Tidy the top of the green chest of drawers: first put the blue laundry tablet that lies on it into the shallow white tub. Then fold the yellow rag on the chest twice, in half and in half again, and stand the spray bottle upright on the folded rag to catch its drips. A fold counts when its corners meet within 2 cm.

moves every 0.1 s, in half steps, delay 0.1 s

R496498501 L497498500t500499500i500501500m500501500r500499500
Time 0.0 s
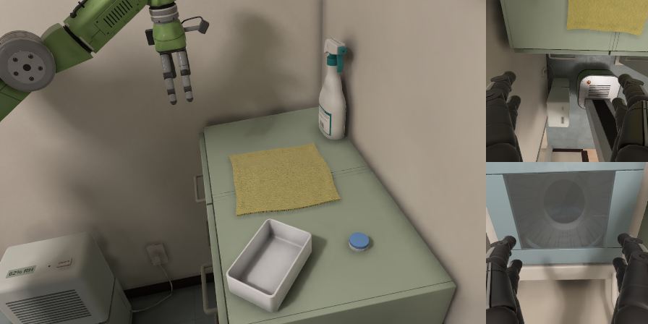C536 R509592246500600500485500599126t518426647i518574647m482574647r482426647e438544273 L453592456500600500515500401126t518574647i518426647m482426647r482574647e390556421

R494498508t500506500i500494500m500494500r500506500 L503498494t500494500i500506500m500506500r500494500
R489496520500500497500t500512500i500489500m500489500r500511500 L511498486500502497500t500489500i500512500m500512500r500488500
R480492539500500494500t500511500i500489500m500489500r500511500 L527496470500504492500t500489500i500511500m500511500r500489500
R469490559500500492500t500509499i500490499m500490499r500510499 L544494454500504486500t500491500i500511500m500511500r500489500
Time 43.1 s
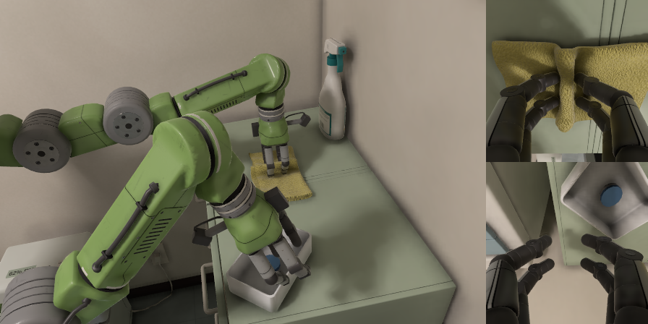C536 R505619343542591505489500599037t518474647i518526647m482526646r482474647e420609320 L505647438500600501510501401015t518515647i518484647m482483646r482519647e430589419

Lt500493499i500506500m500505500r500494500
Lt500498499i500507499m500505500r500495500
Li500502499m500505500r500494500
Lm500506500r500494500
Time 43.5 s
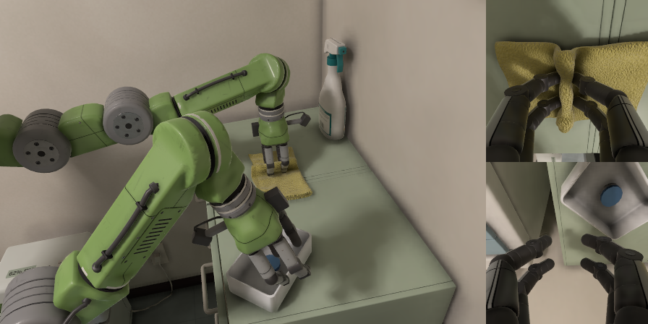C536 R505619343542591505489500599037t518474647i518526647m482526646r482474647e420608320 L505647438500600501510501401009t518512648i518486648m482487647r482515647e430589419

Lm500506499r500493499
Lt500498499i500503499m500503498r500496498
Lt500487494i500519492m500519491r500480491
Lt500476487i500534481m500533480r500466480
Lt500470482i500541472m500541471r500458471
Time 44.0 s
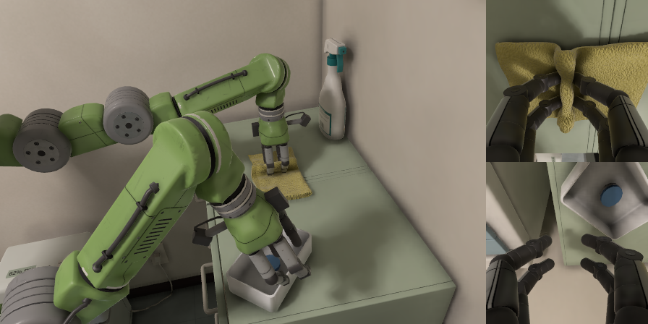C536 R505619343542591505489500599037t518474647i518526647m482526646r482474647e420609320 L505647438500600501510501401008t518511646i518488646m482489646r482513647e431589419

Li500539473m500540472
Lm500539473
Lt500472483r500460473
hold
L496498499500500500500
hold
L496494501
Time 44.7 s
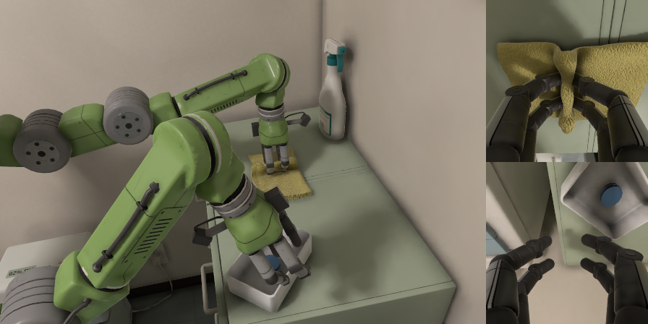C536 R505619344542591505489500599037t518474647i518526647m482526646r482474647e420609320 L505646438500600501510501401004t518509646i518489645m482491646r482511646e430589419

L493478504
L493460504
L493440507503500500500
L494428508506500500500
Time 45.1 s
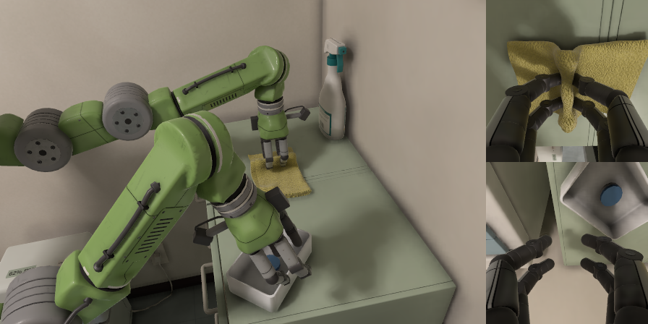C536 R505619344542591505489500599037t518474647i518526647m482526646r482474647e420608320 L505642439500600501510501400004t518509646i518490645m482491646r482511646e430587420

L493422510508500500500
L494422508513500501500e507458493
L494434500517500503500
L496454484523500503500
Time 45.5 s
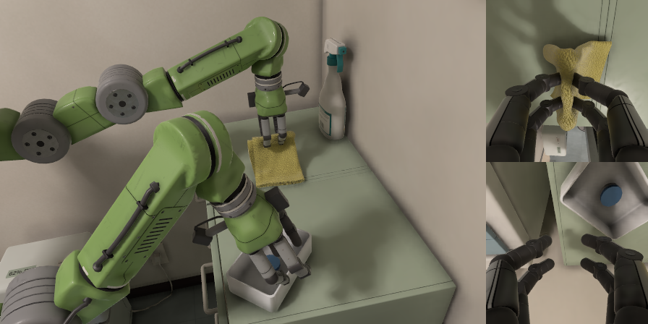C536 R505619344542591505489500599037t518474647i518526647m482526646r482474647e420608320 L505626442499600508510508401004t518509646i518489646m482491646r482511646e431577419

L497484463527500504500
L500506449530500504500
L500524441528500503500
L500534441525500503500
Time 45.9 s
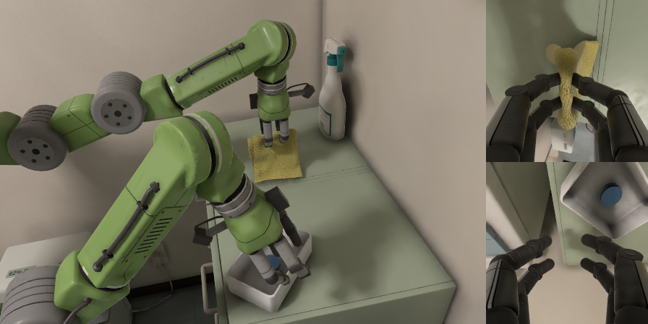C536 R505619344542591505489500599037t518474647i518526647m482526646r482474647e420608320 L505624435497597526510526404004t518509645i518489646m482491646r482510646e432578411

L502540442521500502500
L502542445518500502500
L502544448513500501500
L502544451510500501500e504524465
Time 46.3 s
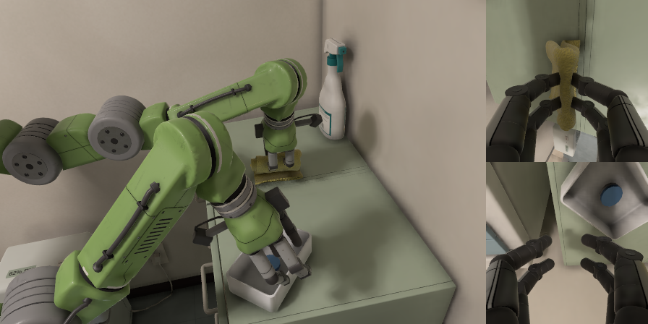C536 R505619344542591505489500599037t518474647i518526647m482526646r482474647e420608320 L507632424496592539509539409003t518508645i518489646m482491646r482510646e432586400

L500546455
L499546456
L500538460
L499536467
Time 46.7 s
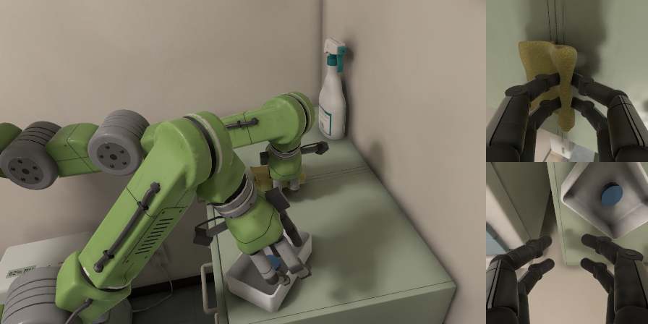C536 R505619343542591505489500599037t518474647i518526647m482526646r482474647e420609320 L507641415495591542509542410003t518508645i518489646m482490646r482510646e433590394

L497524477
L496514487
hold
hold
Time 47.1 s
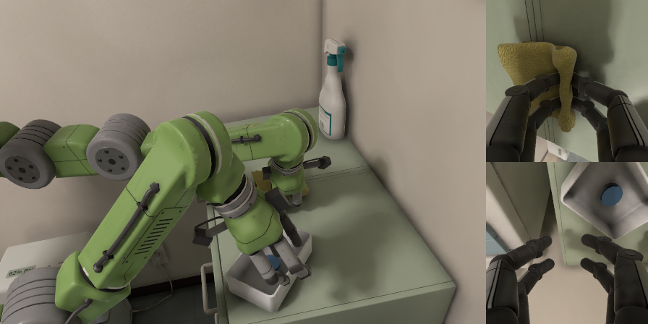C536 R505619343542591505489500599037t518474647i518526647m482526646r482474647e420609320 L508646411495591542509543410003t518508645i518489646m482490646r482510646e433590391

L496500499
hold
hold
hold
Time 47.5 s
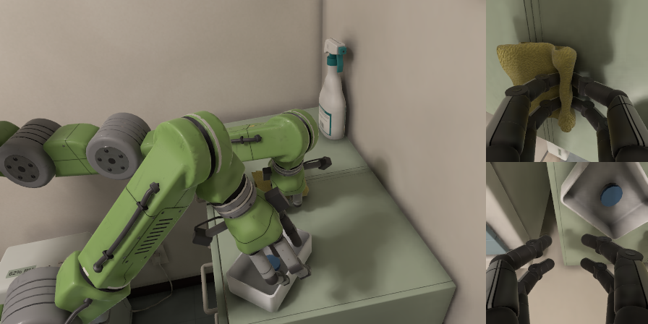C536 R505619343542591505489500599037t518474647i518526647m482526646r482474647e420609320 L508646411495591542509542410003t518508645i518489646m482490646r482510646e434590391

L493494504
L494486508
L493472516
L491460523500502500500
L487450532
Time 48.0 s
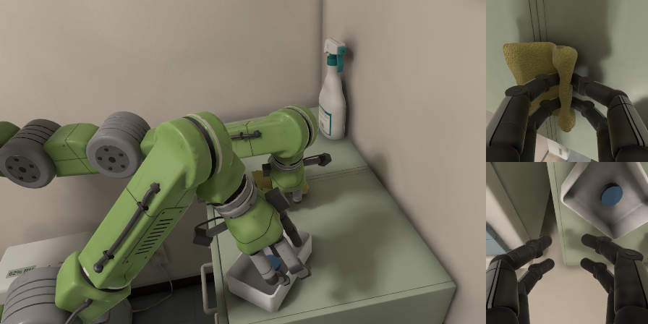C536 R505619343542591505489500599037t518474647i518526647m482526646r482474647e420609320 L508643412495591542509542410003t518508645i518489646m482490646r482510646e433589392

Re503498500 L483444542499500499500e494496523
L478444552e490498530
L473446561497500500500e490496535
L470444566496500501500e490488538
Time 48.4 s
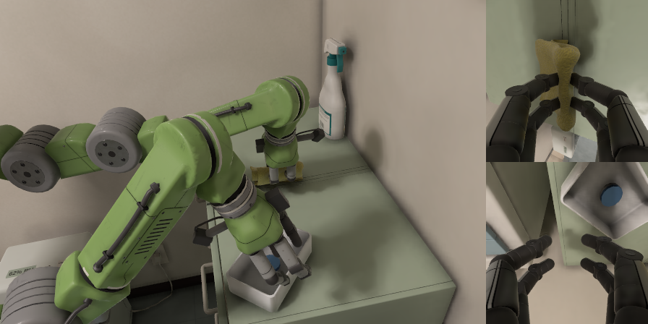C536 R505619343542591505489500599037t518474647i518526647m482526646r482474647e420608320 L506633420497591541509541409003t518508645i518489646m482491646r482510646e431589397

L468446571494500500500
L468448568
L469452562497500500500
L471452554496500501500
